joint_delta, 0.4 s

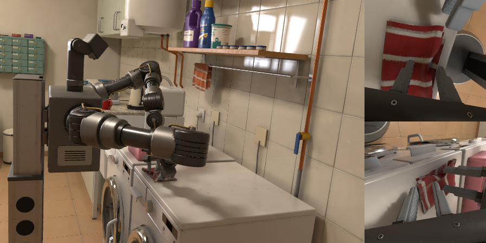R joints 93 52 -101 136 -36 1 162, 379 -107 898, -1 73 -68, -18 67 72, 26. L joints 116 4 -113 120 -47 7 -59, 389 -14 888, -1 -21 -98, -100 -7 2, 40. Torso joints 636. Base. Camera -46 -1429 1375, 35 92 -18, 94 -34 8

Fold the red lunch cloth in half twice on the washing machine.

L487490492499498479500496 B500500500
